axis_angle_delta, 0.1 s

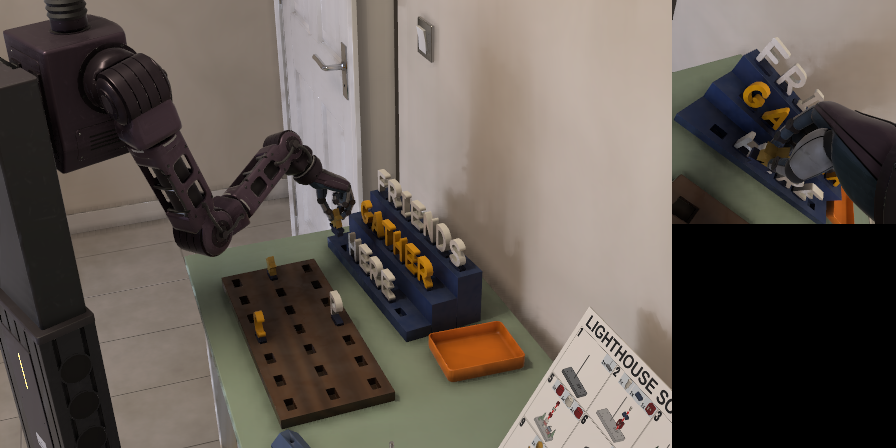R 506 -121 149, 1 -12 -99, 95 -32 5, 8, tips 12 26 104, 22 45 105, 5 48 105, -8 36 47, -18 35 43. Base. Camera -541 -1447 1063, 54 69 -48, 77 -64 -4

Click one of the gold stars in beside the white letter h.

position: 2.9 2.4 -0.2; rotation: 0.45 -0.18 0.87 1.1; gripper: 0.0; thumb: 0.7 3.2 -1.5; index: -0.6 -1.7 -0.8; middle: -0.1 -1.1 -0.6; ring: 0.0 0.0 0.0; little: 0.0 0.0 0.0
base: 0.0 0.0 0.0
